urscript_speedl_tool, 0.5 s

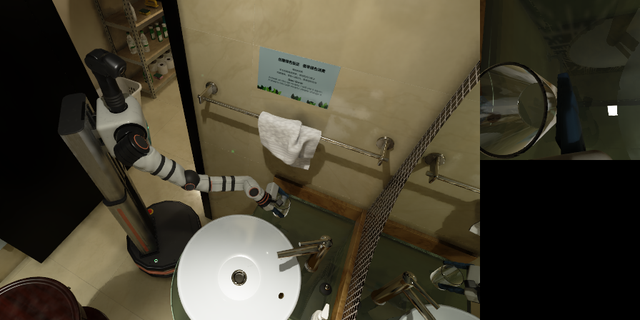R 193 1123 601, 67 71 -20, -29 1 -96, 96. Camera 1180, 0 77 64, 100 0 0

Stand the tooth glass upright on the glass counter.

speedl(in_tool([-0.026, 0.003, -0.172, 0.00, 0.00, 0.00]), a=5)
rq_move(0)
